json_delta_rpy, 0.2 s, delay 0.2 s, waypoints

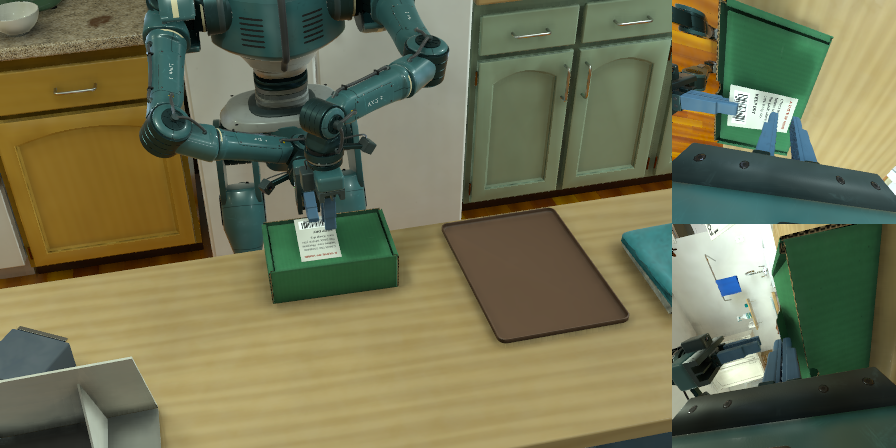R 471 -2 955, 99 -2 -14, -14 1 -99, 0. L 557 17 1010, 3 0 -100, 100 3 3, 18. Base. Camera 1834 -155 1938, -80 12 -59, 17 98 -4

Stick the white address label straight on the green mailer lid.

{"right": {"position": {"x": 0.1, "y": 0.0, "z": 0.0}, "rotation": {"roll": -0.1, "pitch": -0.9, "yaw": 0.0}, "grip": 0.03}, "left": {"position": {"x": 3.7, "y": -19.8, "z": -50.8}, "rotation": {"roll": -0.1, "pitch": -0.4, "yaw": -0.8}}, "base": {"forward": 0.3, "left": 0.1, "turn_left": 0.0}}
